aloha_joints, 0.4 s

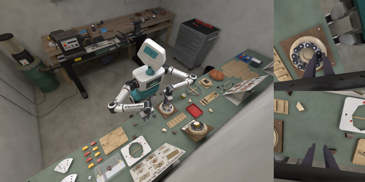R joints 103 61 -86 117 103 -101 56, 388 -267 1010, 0 0 -100, 1 -100 0, 30. L joints 91 27 -86 125 93 -93 -6, 313 66 931, 0 0 -100, -97 24 0, 20. Torso joints 342. Base. Camera 757 -598 2095, -52 32 -79, 54 84 -1
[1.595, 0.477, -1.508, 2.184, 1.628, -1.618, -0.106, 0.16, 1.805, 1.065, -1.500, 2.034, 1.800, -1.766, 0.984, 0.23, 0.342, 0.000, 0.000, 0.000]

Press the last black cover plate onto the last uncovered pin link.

[1.591, 0.476, -1.512, 2.183, 1.623, -1.616, -0.106, 0.27, 1.805, 1.065, -1.500, 2.034, 1.800, -1.765, 0.984, 0.23, 0.342, 0.000, 0.000, 0.000]
